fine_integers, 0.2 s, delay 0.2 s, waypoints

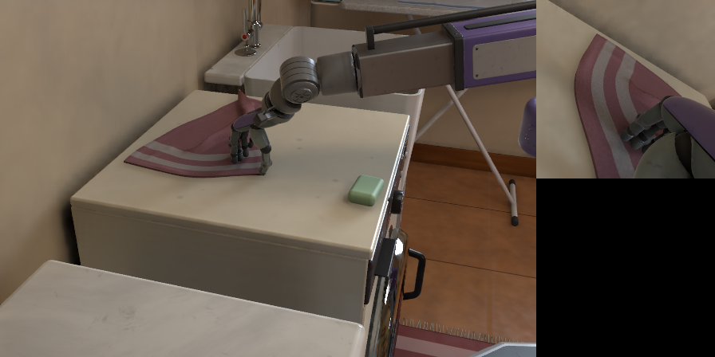R 444 590 867, 1 0 -100, 94 34 1, 58, tips 15 11 122, 21 84 123, 4 84 123, -12 84 120, -28 86 105. Camera -562 1082 1448, 77 -41 -48, -47 -88 0
44372,59038,86720,18064,25638,85,5788,1492,1122,12184,2125,8408,12283,440,8414,12317,-1231,8439,11969,-2793,8566,10539

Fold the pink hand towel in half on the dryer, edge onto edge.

44488,59098,86463,18066,25638,83,5081,1492,1572,12134,2125,7958,12283,440,8114,12267,-1230,7989,11969,-2793,8116,10638
